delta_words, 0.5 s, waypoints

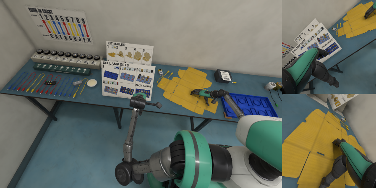R 561 949 619, -1 100 1, -74 -1 67, 96, tips 15 -37 106, 21 129 107, 3 132 107, -13 131 104, -31 125 83. L 38 708 411, 0 100 0, -13 0 -99, 96, tips 15 12 123, 21 -106 124, 4 -106 125, -13 -107 122, -28 -104 102. Base. Camera 1746, 4 82 58, 100 -5 0

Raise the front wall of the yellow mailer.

R right 1 down 5 near 20 ccw 3t500500501m501497502r500500500l500501500 L right 0 B500500500
